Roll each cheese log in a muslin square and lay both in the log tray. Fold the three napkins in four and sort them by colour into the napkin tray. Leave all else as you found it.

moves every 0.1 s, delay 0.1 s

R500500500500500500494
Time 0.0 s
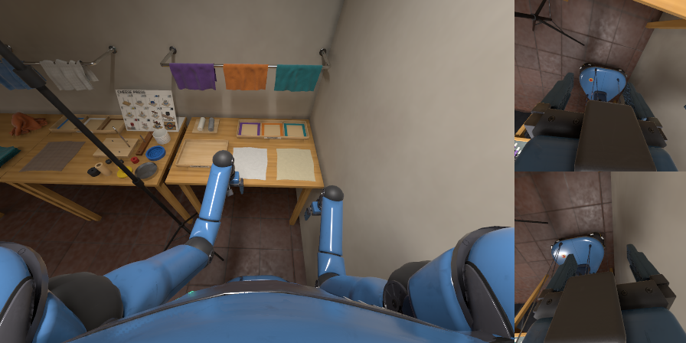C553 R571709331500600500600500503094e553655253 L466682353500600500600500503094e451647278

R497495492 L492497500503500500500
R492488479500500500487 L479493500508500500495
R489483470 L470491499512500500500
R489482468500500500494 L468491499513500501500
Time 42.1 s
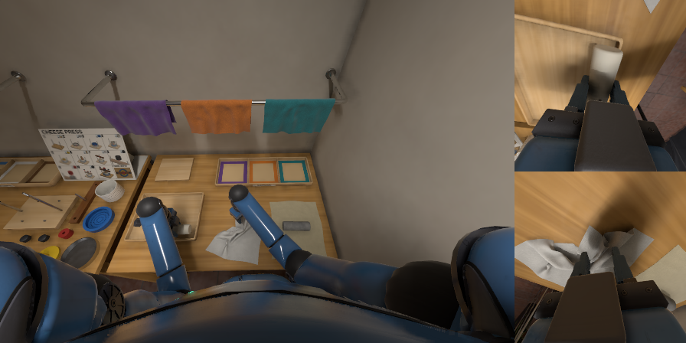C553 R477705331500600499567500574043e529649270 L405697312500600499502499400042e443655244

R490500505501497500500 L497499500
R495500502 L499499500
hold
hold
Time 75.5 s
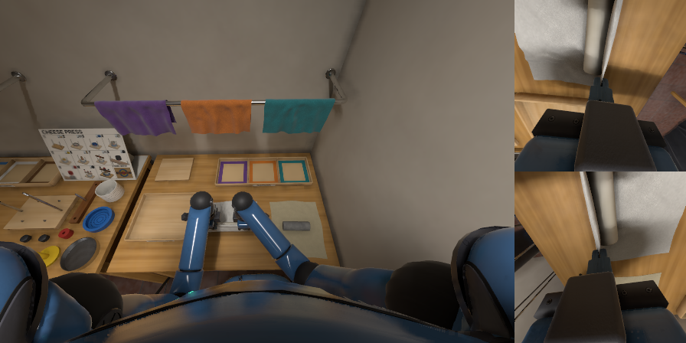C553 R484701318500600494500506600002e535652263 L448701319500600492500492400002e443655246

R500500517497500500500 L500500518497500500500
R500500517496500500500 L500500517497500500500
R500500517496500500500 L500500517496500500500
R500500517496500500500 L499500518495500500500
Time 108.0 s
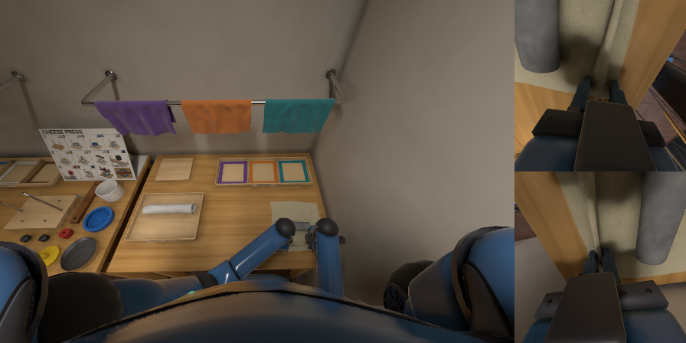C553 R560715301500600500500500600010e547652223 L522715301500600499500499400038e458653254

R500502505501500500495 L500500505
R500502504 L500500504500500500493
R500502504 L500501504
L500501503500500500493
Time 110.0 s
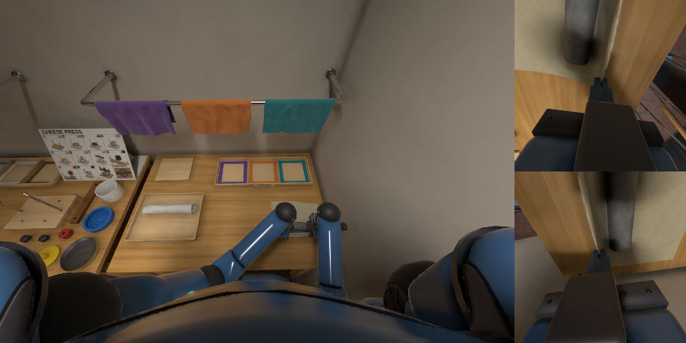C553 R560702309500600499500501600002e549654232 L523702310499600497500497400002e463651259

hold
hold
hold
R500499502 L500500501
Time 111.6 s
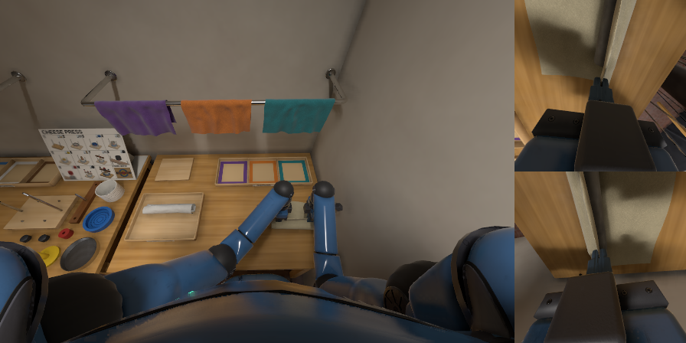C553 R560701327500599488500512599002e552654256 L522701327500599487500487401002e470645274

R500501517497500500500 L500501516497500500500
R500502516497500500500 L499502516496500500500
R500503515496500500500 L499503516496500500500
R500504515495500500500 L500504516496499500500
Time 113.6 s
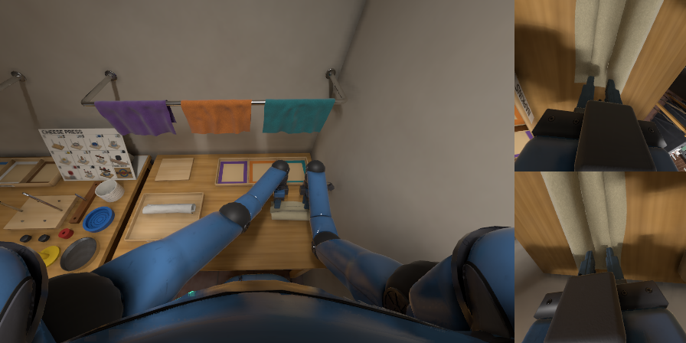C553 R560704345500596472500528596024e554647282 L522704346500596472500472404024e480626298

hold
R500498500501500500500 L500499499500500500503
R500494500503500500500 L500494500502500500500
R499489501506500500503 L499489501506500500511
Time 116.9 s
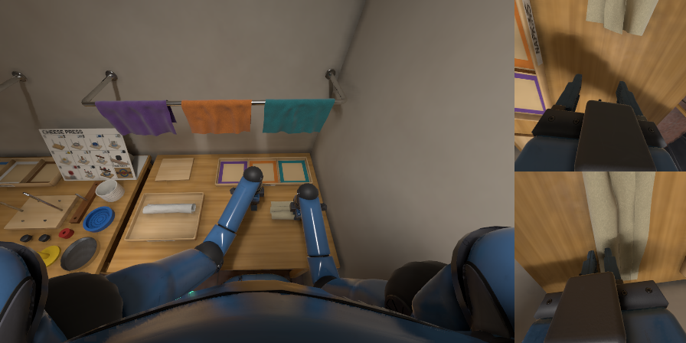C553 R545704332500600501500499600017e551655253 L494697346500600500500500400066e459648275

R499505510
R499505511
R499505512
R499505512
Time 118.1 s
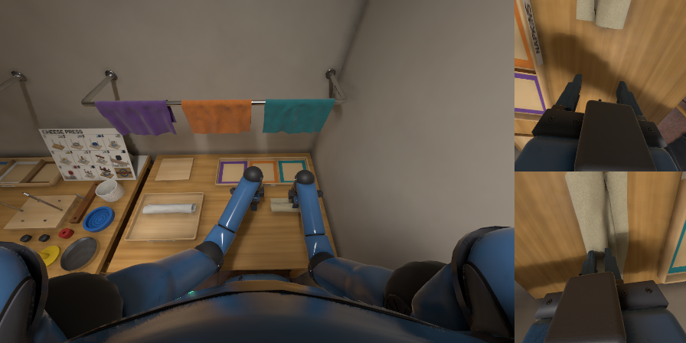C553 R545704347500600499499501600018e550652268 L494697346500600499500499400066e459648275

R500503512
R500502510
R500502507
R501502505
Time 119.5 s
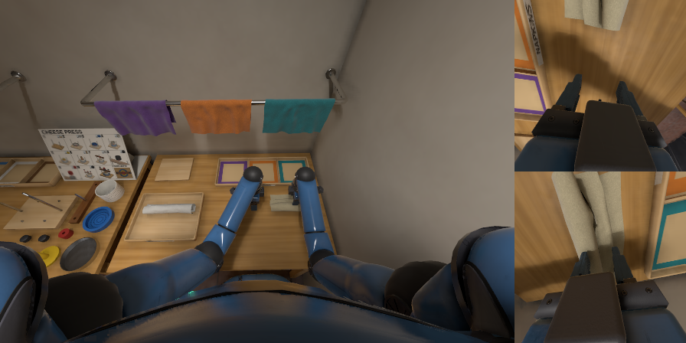C553 R545701351500599511500489599049e550653264 L494697346500600499500499400066e459648275

R500502493513500500504
R500503495510500500500
R500503497506500500500
R500505500503500500500
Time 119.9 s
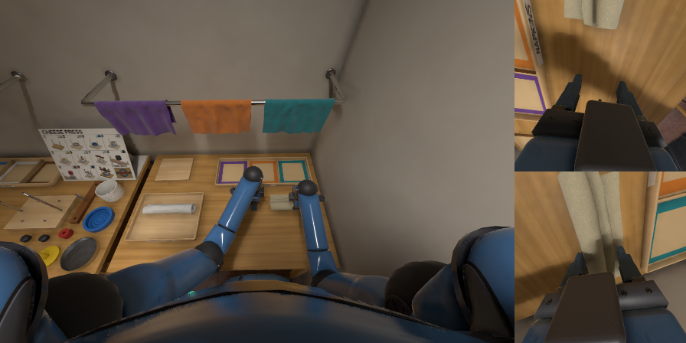C553 R545702350500596527500473596059e550655255 L493697346500600499500499400066e459648275

R500509502
R500513504
R500514505
R500513504
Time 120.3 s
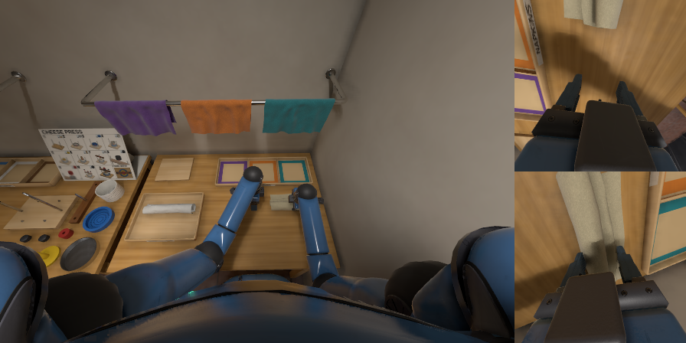C553 R545707350500596529499471596059e550655254 L494697346500600499500499400066e459648275

R499511503
R499506502
hold
hold
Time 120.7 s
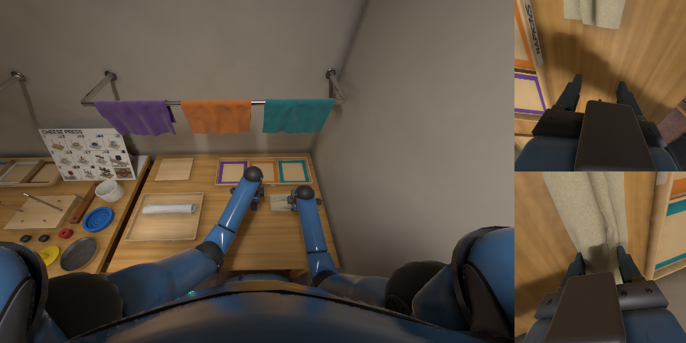C553 R545711351500596529500471596059e550655255 L493697346500600499500499400066e459648275

R500500500500500500493
hold
hold
R500500500500500500493
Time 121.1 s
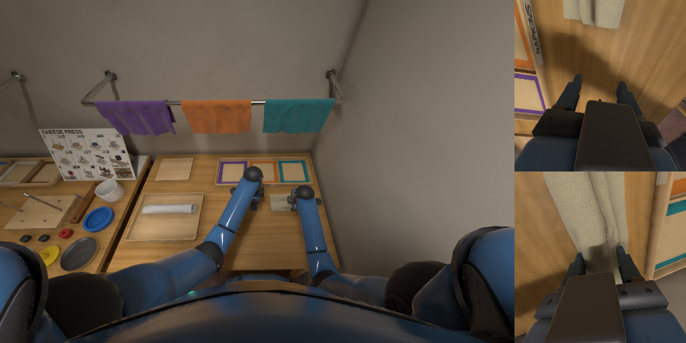C553 R545711352500596529500471596052e550655255 L493697346500600499500499400066e459648275

hold
R500500500500500500493
hold
hold
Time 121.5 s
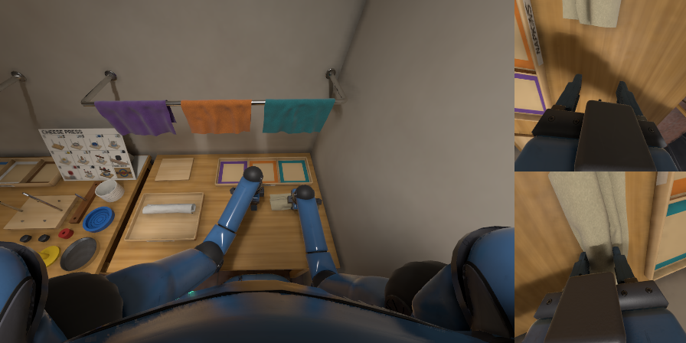C553 R545711352500596529500471596045e550655255 L493697346500600499500499400066e459648275

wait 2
R500500497499500500500
R501500494497500500500
R501500489495500500500
R500500485493500500500
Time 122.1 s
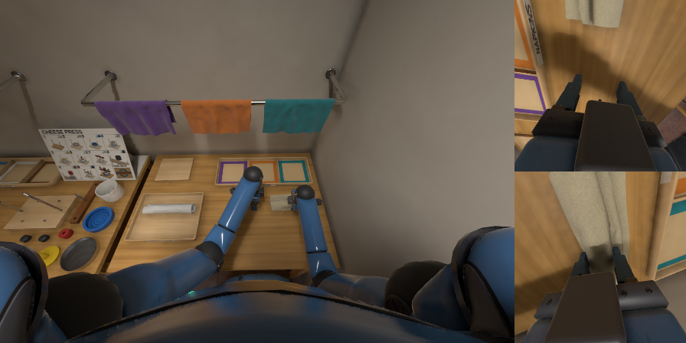C553 R545711349500597525500475597045e550655255 L493697346500600499500499400066e459648275

R500500481491500500500
R500500480490500500500
R500500480490500500500
R500500480490500500500
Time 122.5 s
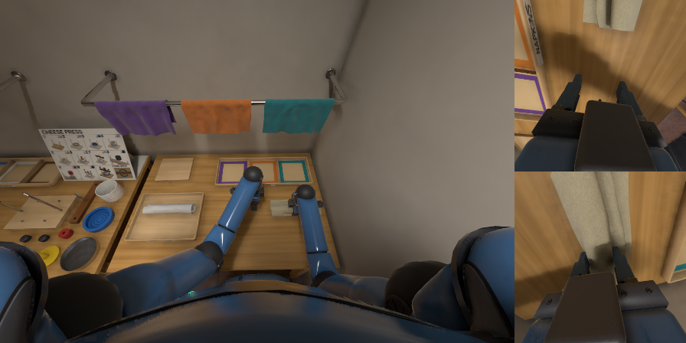C553 R545711341500599512500488599045e550655254 L493697346500600499500499400066e459648275

R500500480490500500500
R500500480490500500500
R500500480490500500500
R500500480490500500500
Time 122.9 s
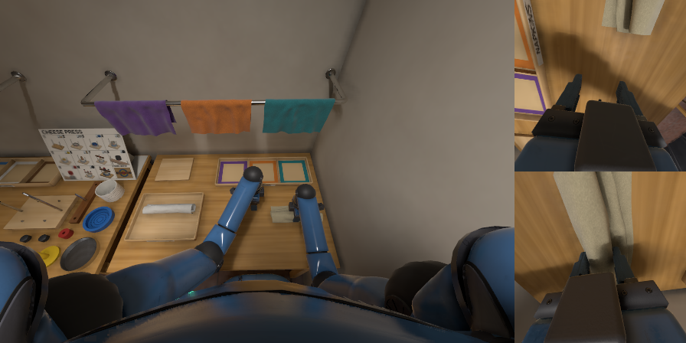C553 R545711332500600497500503600045e550655254 L493697346500600499500499400066e459648275

R500499481490500500500
R500499483491500500500
R500499488494500500500
R500499493497500500500
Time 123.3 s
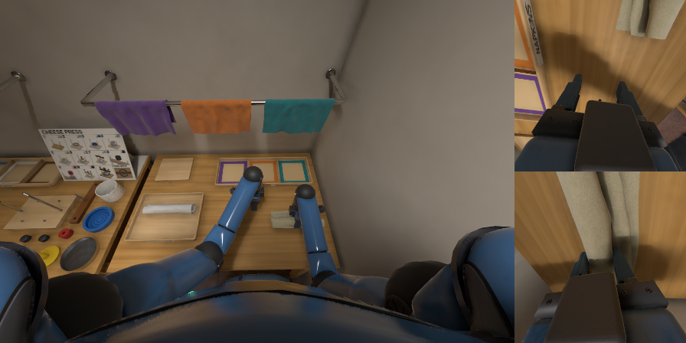C553 R545711325500599484500516599045e550655255 L493697346500600499500499400066e459648275

R500499496
R500499499499500500500
hold
hold
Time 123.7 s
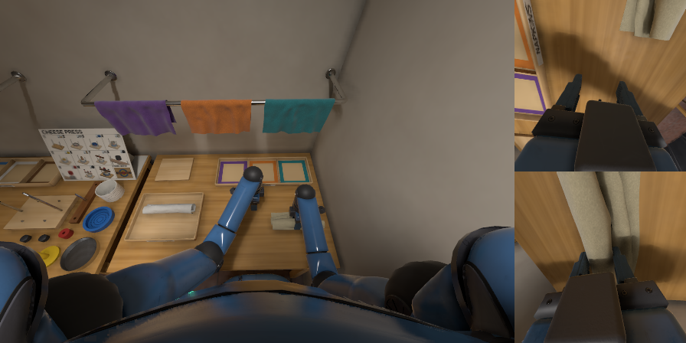C553 R545711324500598482500518598045e550655255 L493697346500600499500499400066e459648275

R500498500500500499514
R500497500500500499513
R499497500
hold
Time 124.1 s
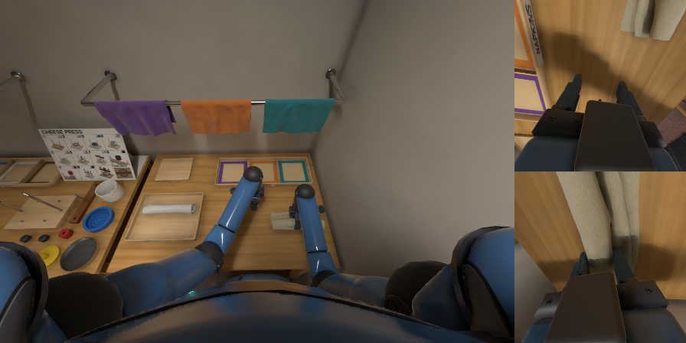C553 R545710324501598482500518598045e550655255 L493697346500600499500499400066e459648275

hold
hold
hold
hold
R501498500501500501500
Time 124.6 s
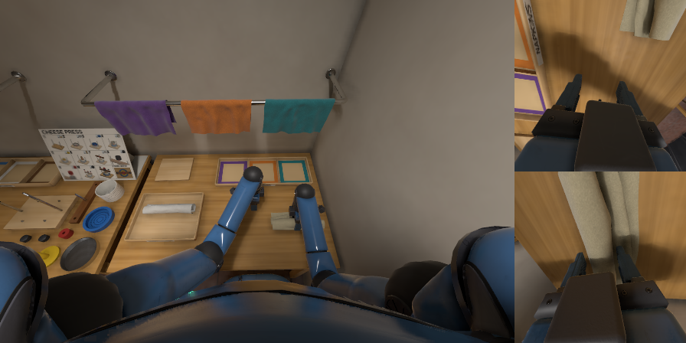C553 R545710324501598482500518598058e550655255 L493697346500600499500499400066e459648275

R501495501
R500492503502500500500
R499489504503500499500
R500488503503500500500
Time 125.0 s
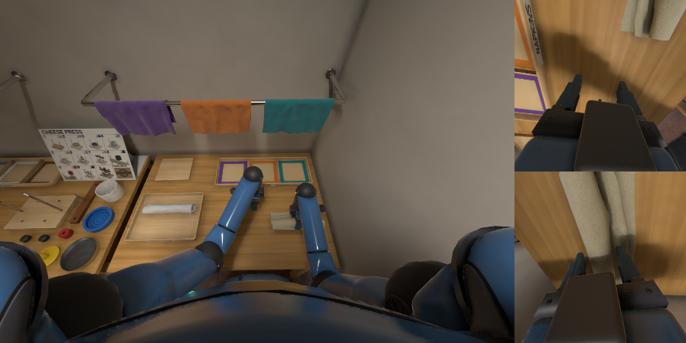C553 R545706325500599486500514599058e550655255 L493697346500600499500499400066e459648275

R500487502504500500493
R500488499506500500500
R500490495507500500500
R500493492506500500504
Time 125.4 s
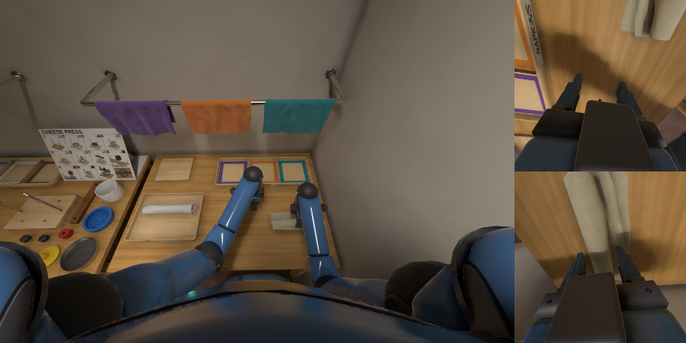C553 R545701325500600494500506600058e551655250 L493697346500600499500499400066e459648275

R500495490505500500500
R500497492504500500493
R500499494
R500500497501500500500
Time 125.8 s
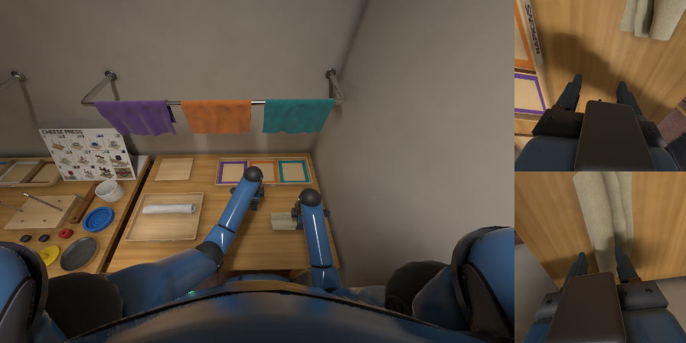C553 R545700322500600500500500600052e551655244 L493697346500600499500499400066e459648275

hold
R500500500500500500493
hold
R500500500500500500493
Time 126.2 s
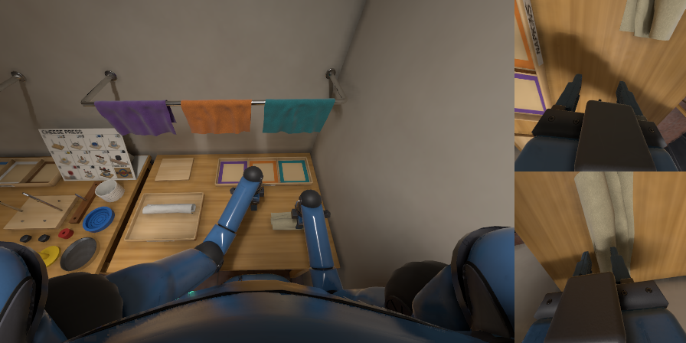C553 R545700321500600500500500600037e551655243 L493697346500600499500499400066e459648275

hold
R500499500500500500493
hold
R500500500500500500493
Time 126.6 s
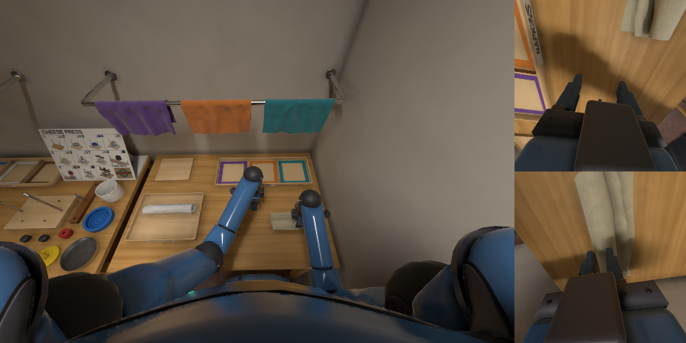C553 R545700321500600500500500600023e551655243 L493697346500600499500499400066e459648275

hold
R500500500500500500494
hold
hold
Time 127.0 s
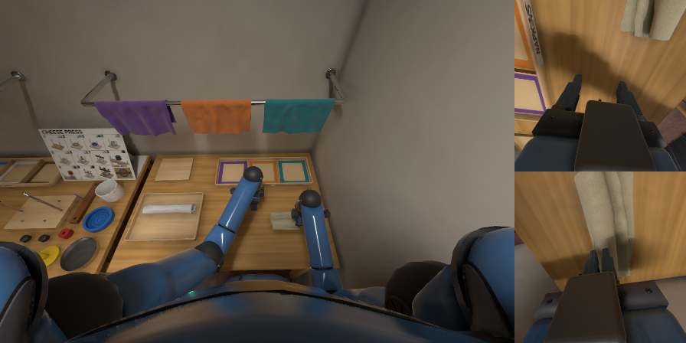C553 R545700321500600500500500600010e551655243 L493697346500600499500499400066e459648275

R500501500499500500500
R500503501497500500500
R500506501495500500500
R500508501495500500503
R500508500497500500500
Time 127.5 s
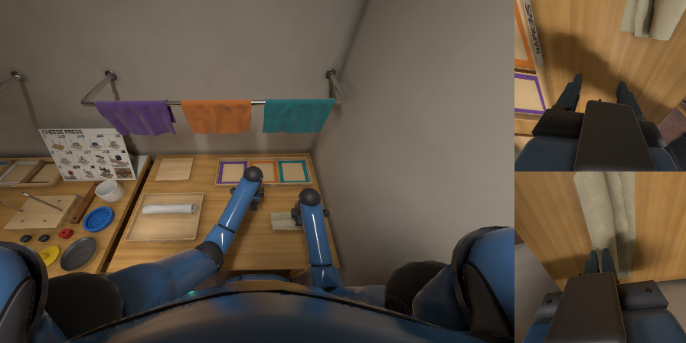C553 R545702322500600495500505600010e551655247 L493697346500600499500499400066e459648275

R500507500
R500504500
R500504499500500500497
hold
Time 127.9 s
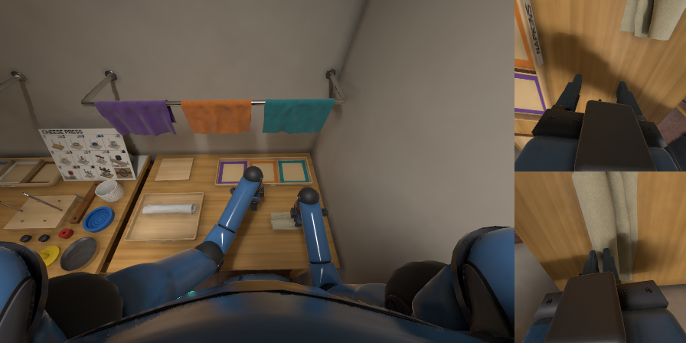C553 R545704322500600494500506600013e551655247 L494697346500600500500500400066e459648275

hold
hold
hold
hold
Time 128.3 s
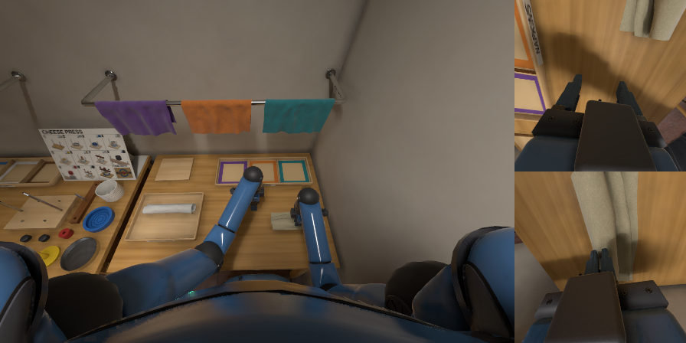C553 R545704322500600494500506600008e551655247 L494697346500600499500499400066e459648275

R500504501
R500503503
R500503506
R500503508
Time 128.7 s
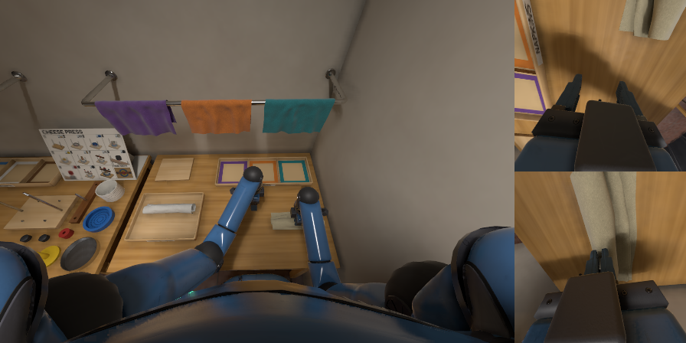C553 R545704324500600494500506600008e551655249 L494697346500600499500499400066e459648275

R500504510
R500503510
R500502511
R500503510
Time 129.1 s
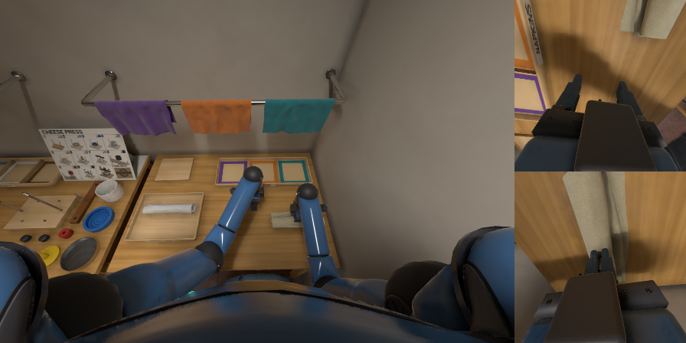C553 R545704327501600493500507600008e551655252 L494697346500600499500499400066e459648275

R500503510
R500503510
R500503511
R500503512
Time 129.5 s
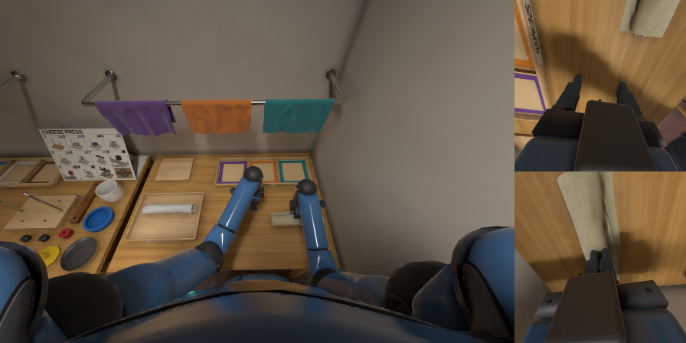C553 R545704333500600493500507600008e550654258 L494697346500600500500500400066e459648275

R500503511
R500503509
R500504506
R500503503
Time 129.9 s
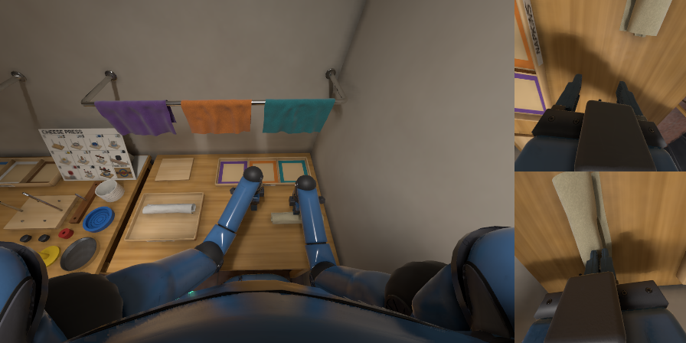C553 R545704336500600493500507600008e550654261 L494697346500600499500499400066e459648275

R500503501
hold
R500502499
hold
R500501499
R500498498
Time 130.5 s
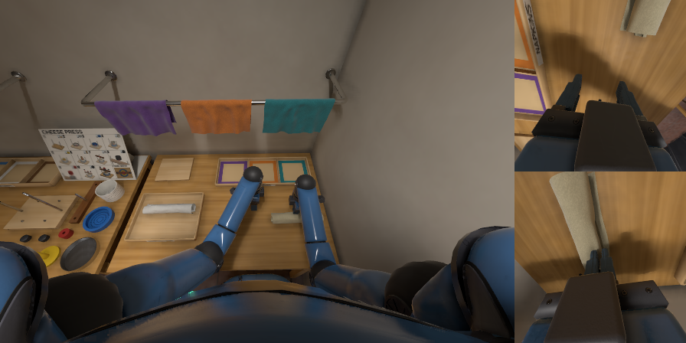C553 R545704337500600493500507600008e550654262 L494697346500600499500499400066e459648275

R500495497501500500503
R500492495503500500500
R500492491505500500504
R500495486504500500500
